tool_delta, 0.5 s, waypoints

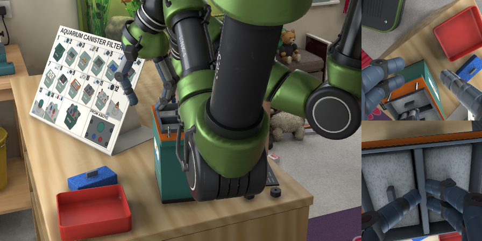R 1 484 1136, 1 100 -6, 16 -6 -99, 2, tips 0 -8 145, 12 11 147, -12 10 146. L -70 376 957, 0 100 0, -93 0 36, 40, tips 0 30 146, 12 -28 146, -12 -28 147. Base. Camera 672, -1 40 92, 100 2 0

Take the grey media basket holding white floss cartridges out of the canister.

R502497431500500501498t500520488i500481490m500482492 L500500500500500500501t500500500i500499500m500499500 B500500500
